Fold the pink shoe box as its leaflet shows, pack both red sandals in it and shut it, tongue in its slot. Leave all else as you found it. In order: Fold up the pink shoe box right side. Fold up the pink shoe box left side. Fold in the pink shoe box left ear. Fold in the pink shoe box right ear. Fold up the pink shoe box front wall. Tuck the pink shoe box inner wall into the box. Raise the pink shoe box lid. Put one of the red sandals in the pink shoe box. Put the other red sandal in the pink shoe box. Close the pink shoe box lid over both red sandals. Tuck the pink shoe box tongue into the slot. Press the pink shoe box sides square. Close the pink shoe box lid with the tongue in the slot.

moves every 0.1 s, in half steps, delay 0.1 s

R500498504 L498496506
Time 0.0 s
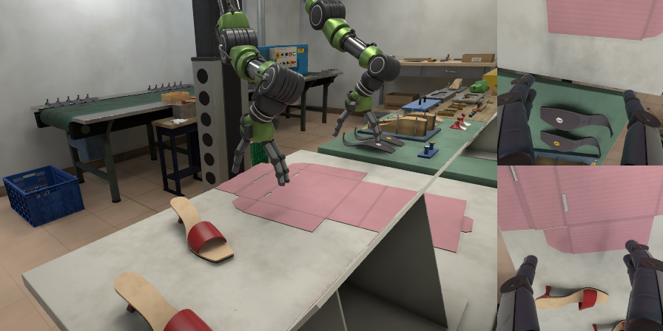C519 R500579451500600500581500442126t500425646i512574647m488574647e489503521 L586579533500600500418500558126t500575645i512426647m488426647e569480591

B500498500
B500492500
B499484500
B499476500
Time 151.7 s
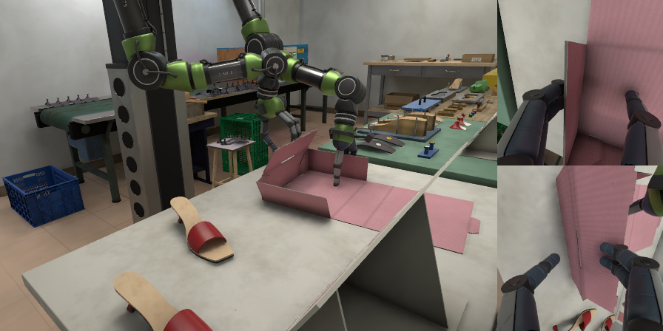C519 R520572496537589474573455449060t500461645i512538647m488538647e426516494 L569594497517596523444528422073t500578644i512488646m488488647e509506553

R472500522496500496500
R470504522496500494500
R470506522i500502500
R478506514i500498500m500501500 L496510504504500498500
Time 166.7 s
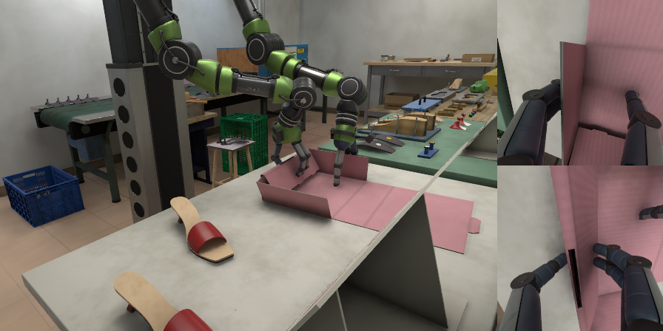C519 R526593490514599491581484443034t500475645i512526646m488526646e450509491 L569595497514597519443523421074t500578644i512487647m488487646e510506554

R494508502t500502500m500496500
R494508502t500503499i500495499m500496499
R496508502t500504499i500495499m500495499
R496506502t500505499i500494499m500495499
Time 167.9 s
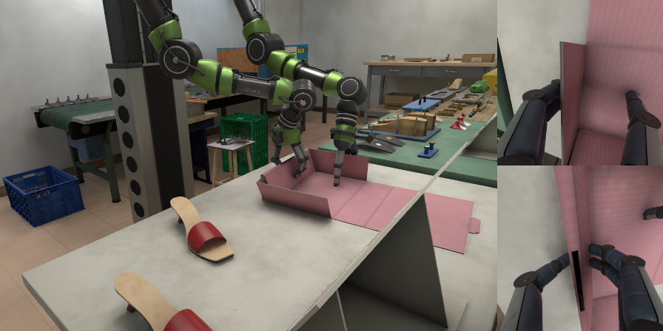C519 R526594491513599491581484443020t500481643i512519646m488519645e451509491 L569595497514597519443523421074t500578644i512487647m488487646e510506554

Rt500511497i500491497m500492498
Rt500512496i500490496m500491497
R498500500t500513496i500489496m500490497
R496500500t500514495
Rt500515495i500488496m500489496
hold
Rt500516494i500486495m500487495
R498502502
R496502502t500517493i500484494m500485495
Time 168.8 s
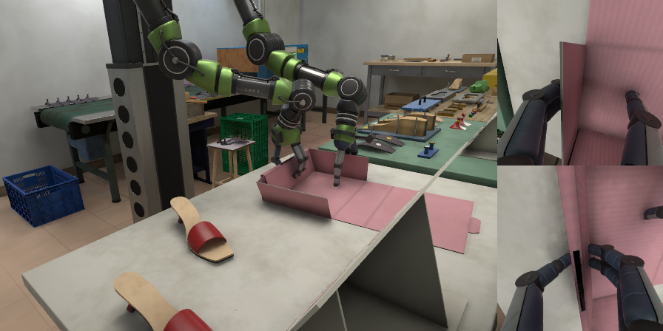C519 R525594491513599491581484443019t500483643i512519646m488519646e450510491 L569595497514597519443523421074t500578644i512487647m488487646e510506554

hold
R496502502t500518492i500483493m500484494
hold
R494502504t500519492i500482493m500482494
hold
R492504504t500520491i500480492m500481493
Rt500521491m500480492
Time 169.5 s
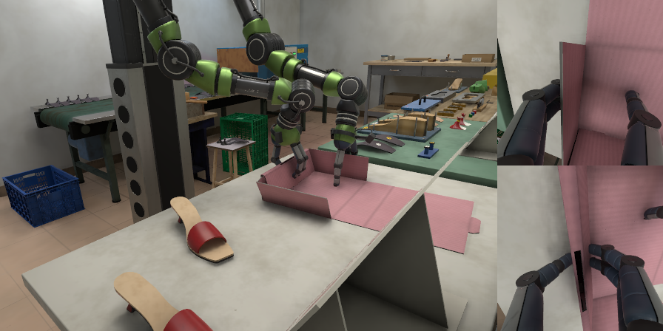C519 R525594491514599491581483443018t500484643i512519646m488519646e450510491 L569595497514597519443523421074t500578644i512487647m488487646e510506554

Rt500521490i500478491m500479491
hold
Rt500522489i500477490m500477490
hold
Rt500523488i500476490m500476490
hold
Rt500525487i500475489m500475489
hold
Ri500474488m500474489
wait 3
R494502504498500500500
R494500504496500496500
R494500504496500494500
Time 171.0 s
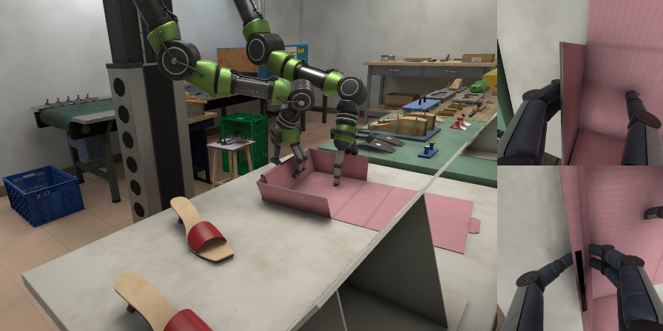C519 R525594491514599490581483443018t500484643i512519646m488519646e449510491 L569595497514597519443523421074t500578644i512487647m488487646e510506554

R494500504496498492500
R494500502494498492500
R494500502494500492500
R494498502494500492500
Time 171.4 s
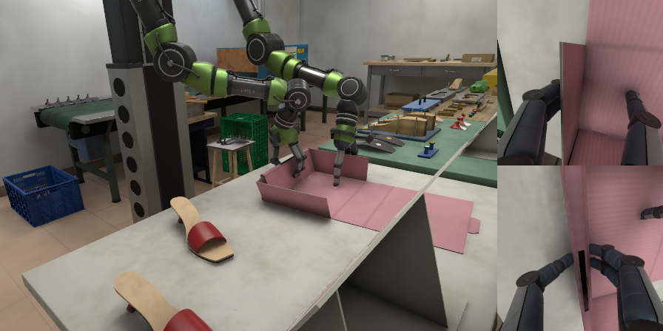C519 R525594491519597487580477444017t500485643i512519646m488519646e445512492 L569595497514597519443523421074t500578644i512487647m488487646e510506554

R494498504494500490500
R494498502494500490500t500524488i500473487m500473487
R494496502494500490500
R494496502494500490500
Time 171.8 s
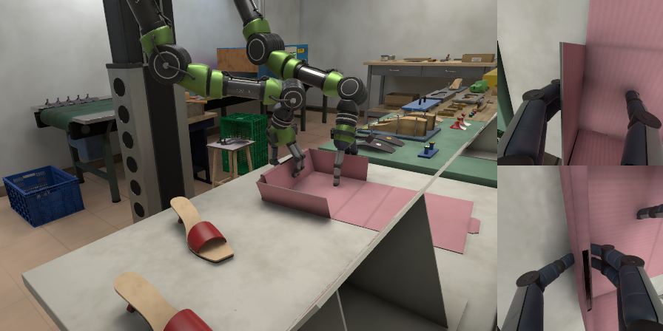C519 R525595491523596484579472445017t500485642i512519646m488519646e442513492 L569595498514597519443523421074t500578644i512487647m488487646e510506554

R496496502492500490500
R496496502492500490500t500522489
R496494502492500490500
hold
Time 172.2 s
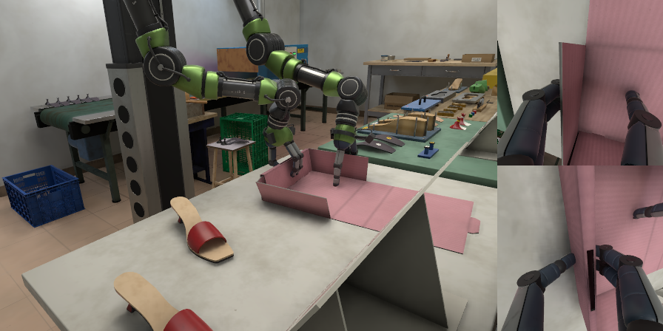C519 R524595492528594480577466446012t500487642i512516645m488516645e439514493 L569595498514597519443523421074t500578644i512487647m488487646e510506554

Rt500521490i500478489m500478489
Rt500522490i500478489m500478489
R500496500
hold
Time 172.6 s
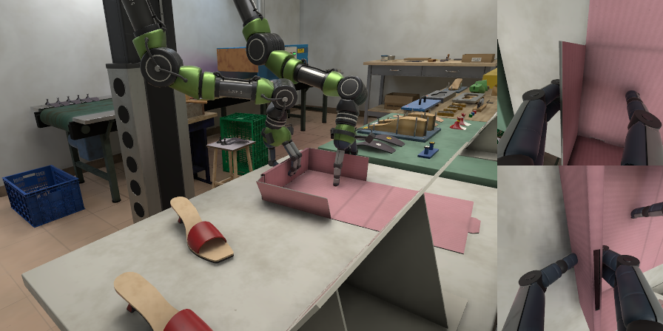C519 R524594492530593478576463447004t500489642i512511644m488511644e437514493 L569595497514597519443523421075t500579644i512487647m488487646e510506554

hold
R502496500502500502500
R502496500506500508500
R504498498508500510500
R504498498510500512500
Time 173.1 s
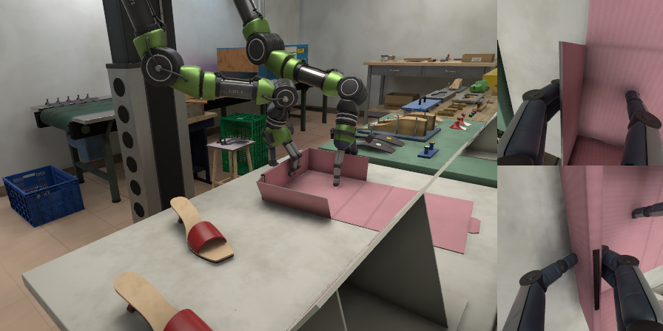C519 R524594492529594480577465446004t500489642i512511644m488511644e438514493 L569595497514597519443523421075t500579644i512487647m488487646e510506554

R504500498508500512500
R504500498508500512500
R502500498508500512500
R502500498510500512500t500522489i500482491m500482491
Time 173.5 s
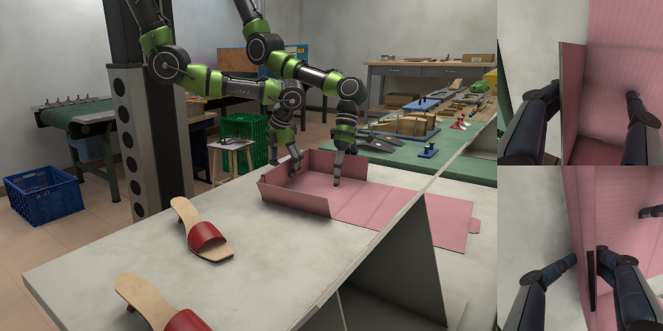C519 R524595492521597485579475445004t500489642i512510643m488510643e444512492 L569595497514597519443523421075t500579644i512487647m488487646e510506554

R502500500510500512500
R502502500510500512500
R502504500508500512500
R500504500508500512500
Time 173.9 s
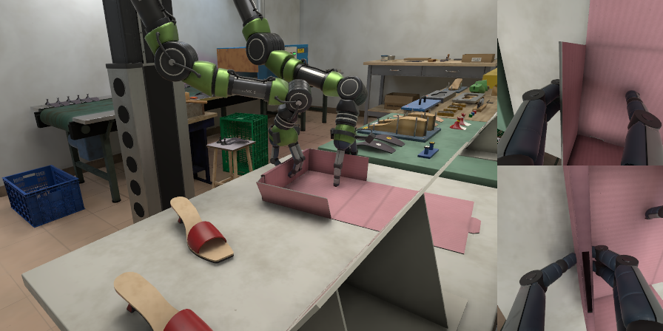C519 R524595491514599491581483443004t500489642i512510643m488510643e450510491 L569595497514597519443524421074t500578644i512487647m488487646e510506554

R500504500506500510500
hold
hold
R498504502
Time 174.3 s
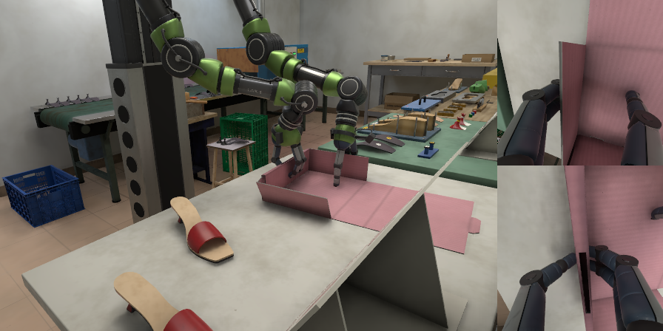C519 R524595491509599494581489443004t500488642i512509643m488509643e453508490 L569595497514597519443524421074t500579644i512487647m488487646e510506554

hold
hold
R498506502
R498508502t500523488i500483492
R498510502
R498512502
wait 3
Rt500512495i500491497m500491497
Rt500501500i500499500m500499500
Rt500499500i500501500m500501500
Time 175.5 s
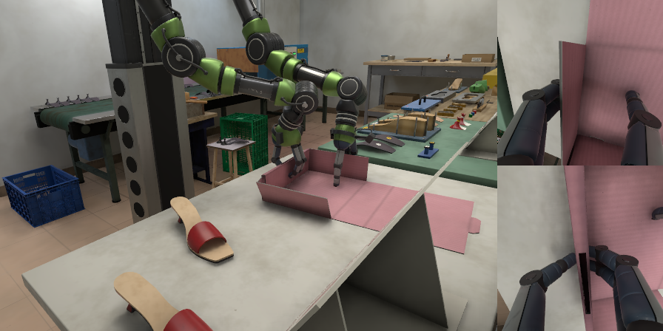C519 R525595491509599494581489443004t500488643i512510643m488510643e453508490 L569595497514597519444524421074t500578644i512487647m488487646e510506554

Rt500497500i500503500m500503500
Rt500497500i500503500m500503500
Rt500492501i500509501m500509501
Rt500489502i500512502m500512502
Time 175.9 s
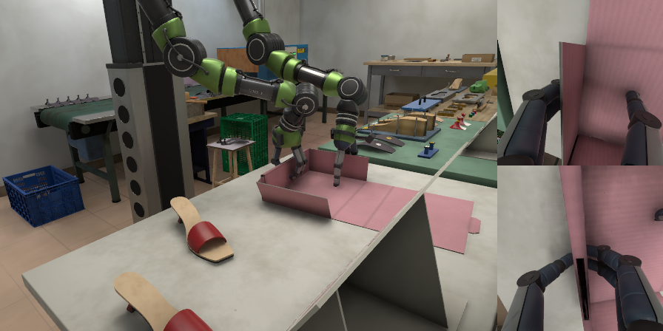C519 R525596492509599494581489443011t500484643i512513644m488513644e454508490 L569595497514597519443523421075t500579644i512487647m488487646e510506554

Rt500491502i500510502m500510502
Ri500506502m500506502
hold
hold
Ri500501500
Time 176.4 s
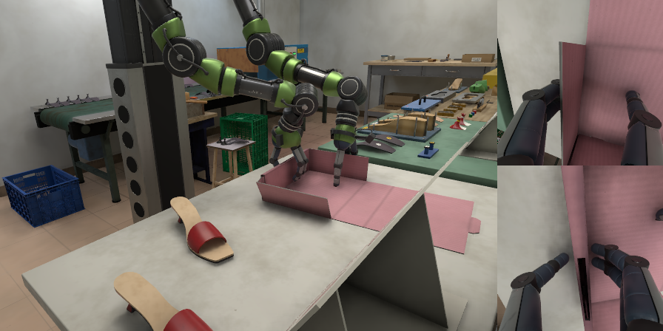C519 R524597492509599494581489443033t500475645i512525646m488525646e454508490 L569595497514597519443524421075t500579644i512487647m488487646e510506554

Rm500501500
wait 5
R496466500496498492500t500490500i500509500m500509500
R492434498490498486500t500482500i500517500m500517500
R488410494486504482500t500483500i500517500m500516500
R488406488486510482500i500511500
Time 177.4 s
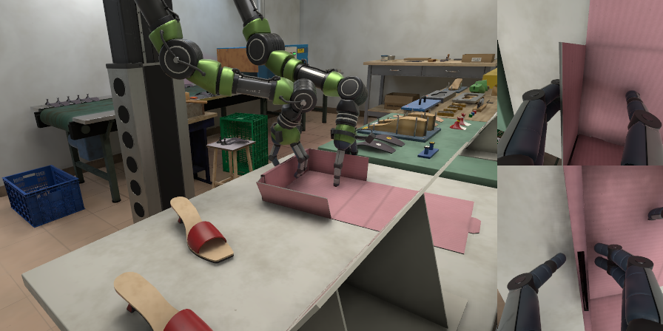C519 R524590491513599491581484444055t500463645i512535646m488536647e445511491 L569595497514597519443523421075t500579644i512487647m488487646e510506554

R494414478488522484500
R502424470490530486500
R504444466494538492500
R502464464500540498500
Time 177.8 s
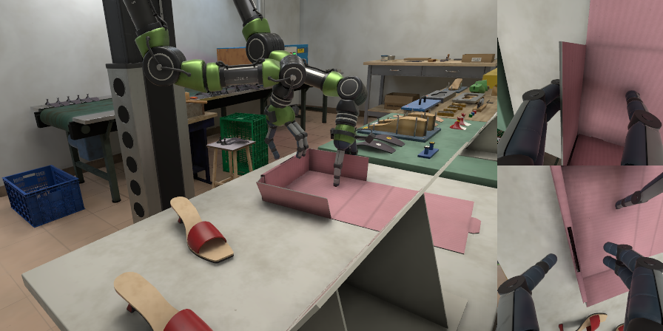C519 R524576487521596482571472436069t500456645i512543646m488542646e438514491 L569595497514597519443524421075t500579644i512487647m488487646e510506554

R502478462504542502500
R502484460506542502500
R502488458506542502500
R502490456506540502500
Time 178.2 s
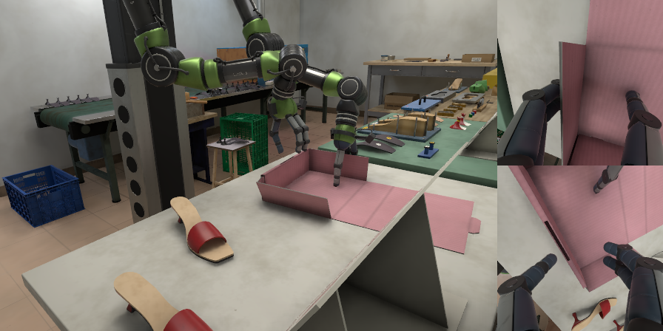C519 R524572481515597479554474420069t500456645i512543646m488542646e439513489 L569595497514597519443523421075t500579644i512487647m488487646e510506554

R504490450506540502500
R504490448508540502500
R506490444508542502500
R506492442508542502500
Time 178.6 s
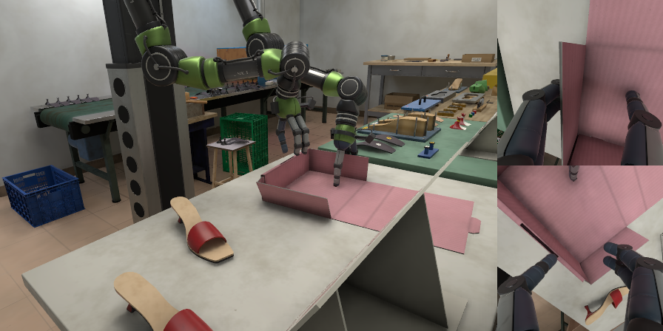C519 R525570474510597480536478409069t500456645i512543646m488542646e441513487 L569595497514597519443524421075t500579644i512487647m488487646e510506554

R506494442506542502500
R504496444506542502500
R506498446506542502500
R508500450508540502500
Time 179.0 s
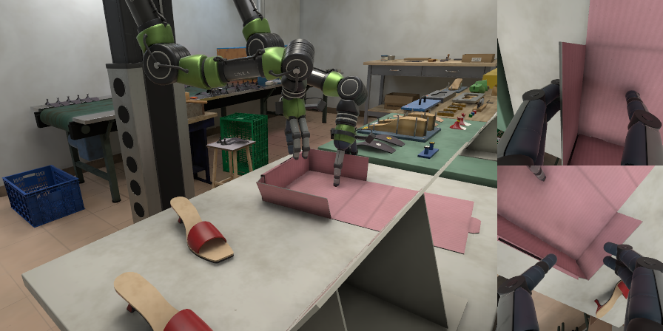C519 R526569464504598483512482402069t500456645i512543646m488542646e444512483 L569595497514597519443523421075t500579644i512487647m488487646e510506554

R512500446508540502500
R512502444508540500500
R512504442510542498500
R510508442510542496500
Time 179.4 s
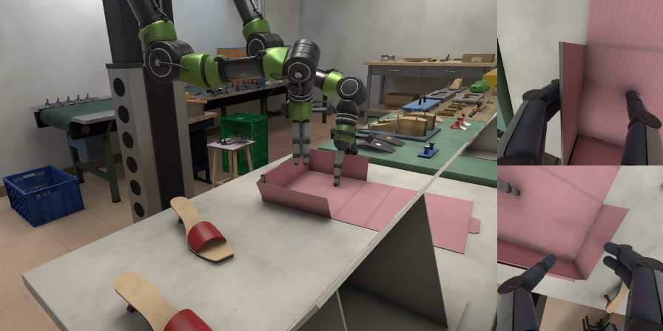C519 R528570454498599488486488402069t500456645i512543646m488542646e447509477 L569595497514597519443524421075t500579644i512487647m488487646e510506554

R512514442510540496500
R514520444510540496500
R514524446510540496500
R510528452510540496500
